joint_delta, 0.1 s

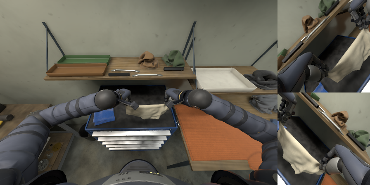R joints 41 56 -49 138 38 -78 51, 447 -166 1199, 9 4 -99, 95 29 10, 0, tips 14 37 126, 21 50 125, 4 51 126, -13 46 122, -28 49 110. L joints 53 37 -64 134 29 -93 61, 442 67 1201, 10 -3 -100, -95 29 -10, 0, tips 14 -40 125, 25 -49 125, 5 -52 125, -13 -47 122, -27 -49 109. Torso joints 941. Base. Head 0 49. Camera 129 0 1650, 66 0 -75, 0 -100 0

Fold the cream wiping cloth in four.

R527499513509531474500500t504527489i499487495m501492496l500501500 L522490516502527478498500t503475490i494513495m500506497r500499500l500499500 B500500500
